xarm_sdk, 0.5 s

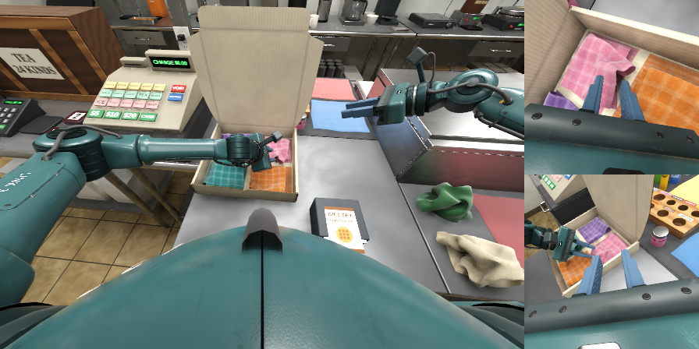R 529 -233 234, 49 73 -48, 83 -55 0, 30. L 540 -31 51, 58 -43 -69, -81 -23 -53, 26. Base. Head 0 52. Camera 104 0 497, 62 0 -79, 0 -100 0
right.set_servo_cartesian([528.9, -232.5, 234.3, 179.9, -61.4, 56.6])
right.set_gripper_position(232)
left.set_servo_cartesian([540.1, -30.6, 50.7, -142.3, -29.3, -94.6])
left.set_gripper_position(198)
base.move(0.0, 0.0, 0.0)
head.move(0.0, 52.0)

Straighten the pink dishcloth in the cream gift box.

right.set_servo_cartesian([528.9, -232.4, 234.4, 179.9, -61.4, 56.6])
left.set_servo_cartesian([553.1, -40.4, 34.5, -142.2, -29.2, -94.6])
base.move(-0.2, 0.0, 0.0)
head.move(-0.1, 51.9)
